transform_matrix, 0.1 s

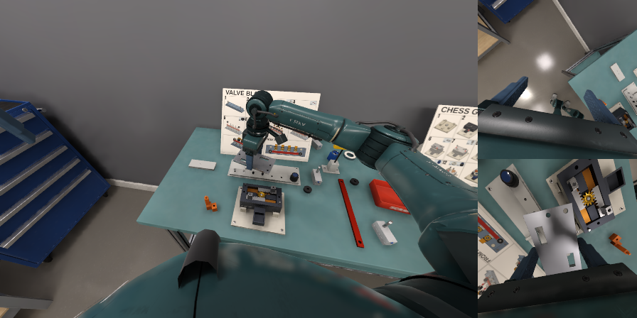R 505 -143 983, 0 0 -100, -79 61 0, 75. L 403 400 1210, 24 9 -97, 34 -94 0, 110. Base. Head -10 45. Camera 110 -15 1395, 70 -12 -71, -17 -98 0
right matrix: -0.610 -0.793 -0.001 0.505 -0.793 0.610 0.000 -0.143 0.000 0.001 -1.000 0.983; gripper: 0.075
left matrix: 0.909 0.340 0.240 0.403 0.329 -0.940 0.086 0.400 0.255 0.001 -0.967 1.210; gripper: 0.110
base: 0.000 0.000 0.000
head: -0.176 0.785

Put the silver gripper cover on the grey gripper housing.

right matrix: -0.609 -0.793 0.000 0.505 -0.793 0.609 -0.001 -0.142 0.001 0.000 -1.000 0.984; gripper: 0.066
left matrix: 0.909 0.340 0.242 0.403 0.329 -0.941 0.084 0.400 0.257 0.003 -0.966 1.210
base: 0.000 0.000 -0.072
